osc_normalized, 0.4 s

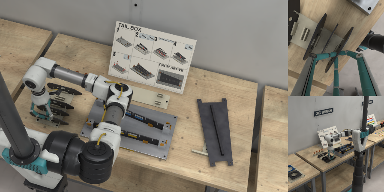R 351 191 48, 0 0 -100, -100 0 0, 9, tips 0 -4 199, 11 8 200, -12 8 199. Base. Camera -379 -410 1446, 57 11 -81, 27 -96 6

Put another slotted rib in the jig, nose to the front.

[0.002, -0.002, 0.076, 0.000, 0.000, 0.000, 1.00, 0.000, 0.000, 0.000, 0.000, 0.000, 0.000, 0.000, 0.000, 0.000, 0.000, 0.000, 0.000]
